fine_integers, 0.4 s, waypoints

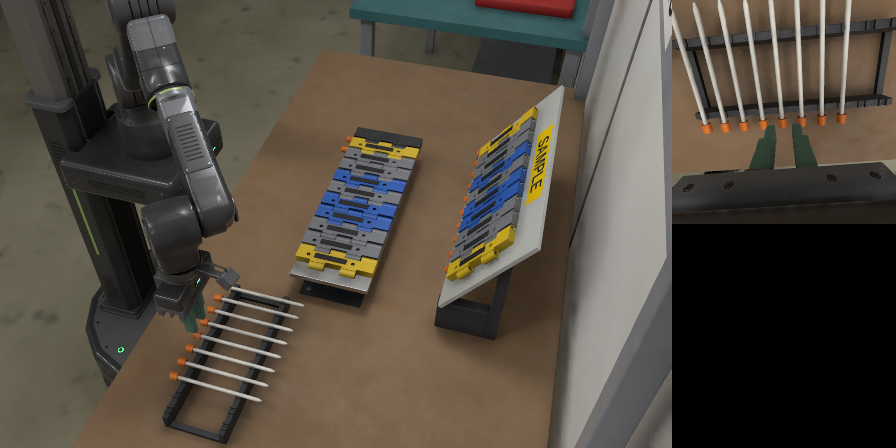R 410 -487 84, 0 1 -100, 0 -100 -1, 19. Base. Camera 862 -1085 1009, -22 67 -70, 95 30 -1
40981,-48686,8378,-31336,10,-53,1882,0,0,0

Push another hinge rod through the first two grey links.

39902,-56906,6528,-31399,17,-54,1882,8,19,0
